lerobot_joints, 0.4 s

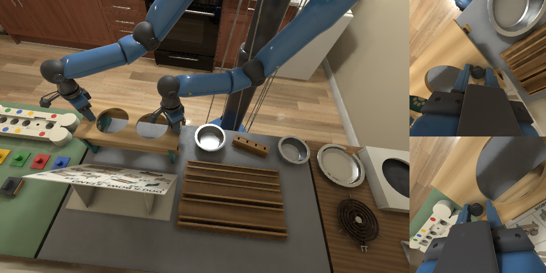R joints 30 43 50 0 -93 166, 596 -507 171, 0 1 -100, 27 96 1, 36. L joints -44 34 66 0 -100 -166, 477 -166 170, 0 0 -100, 50 87 0, 36. Torso joints 844. Base. Camera 843 95 833, -49 -16 -86, -43 90 8
{"right_j1.pos": 29.6, "right_j2.pos": 42.9, "right_j3.pos": 49.6, "right_j4.pos": 0.3, "right_j5.pos": -92.9, "right_j6.pos": 166.2, "right_grip.pos": 39, "left_j1.pos": -43.9, "left_j2.pos": 33.6, "left_j3.pos": 66.2, "left_j4.pos": -0.1, "left_j5.pos": -100.0, "left_j6.pos": -165.8, "left_grip.pos": 39, "t1.pos": 844.3, "forward.pos": 0.0, "left.pos": 0.0, "turn_left.pos": 0.0}

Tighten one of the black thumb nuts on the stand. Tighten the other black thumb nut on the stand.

{"right_j1.pos": 29.6, "right_j2.pos": 43.2, "right_j3.pos": 49.1, "right_j4.pos": 0.5, "right_j5.pos": -92.8, "right_j6.pos": 131.9, "right_grip.pos": 39, "left_j1.pos": -43.9, "left_j2.pos": 33.2, "left_j3.pos": 66.8, "left_j4.pos": 0.2, "left_j5.pos": -99.7, "left_j6.pos": -132.1, "left_grip.pos": 39, "t1.pos": 844.5, "forward.pos": 0.2, "left.pos": -0.1, "turn_left.pos": 0.0}
